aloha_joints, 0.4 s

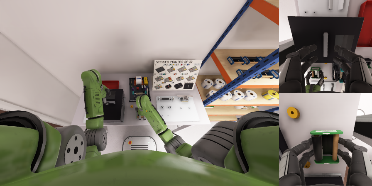R joints -34 -19 30 90 136 125 -11, 345 -21 33, 0 0 -100, -100 -1 0, 61, tips 19 -38 146, 18 39 147, -18 39 146, -18 -38 146. L joints 10 -38 82 68 119 149 -70, 413 254 188, 0 0 -100, 100 0 0, 46, tips 18 31 147, 18 -31 146, -18 -31 147, -18 31 146. Torso joints 845. Base. Head 0 60. Camera 98 0 825, 50 0 -87, 0 -100 0
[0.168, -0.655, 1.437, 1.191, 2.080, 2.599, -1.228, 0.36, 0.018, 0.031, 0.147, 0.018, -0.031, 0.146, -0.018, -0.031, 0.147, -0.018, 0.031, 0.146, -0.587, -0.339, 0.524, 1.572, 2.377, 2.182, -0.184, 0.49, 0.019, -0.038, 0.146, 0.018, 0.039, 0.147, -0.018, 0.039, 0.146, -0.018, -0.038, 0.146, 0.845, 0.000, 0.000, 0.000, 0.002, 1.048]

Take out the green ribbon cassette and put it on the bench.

[0.168, -0.656, 1.437, 1.193, 2.080, 2.599, -1.228, 0.37, 0.018, 0.031, 0.147, 0.018, -0.032, 0.146, -0.018, -0.032, 0.146, -0.018, 0.031, 0.146, -0.587, -0.336, 0.518, 1.569, 2.385, 2.172, -0.179, 0.37, 0.019, -0.019, 0.143, 0.018, 0.011, 0.140, -0.018, 0.010, 0.140, -0.018, -0.011, 0.140, 0.845, 0.000, 0.000, 0.000, 0.001, 1.048]
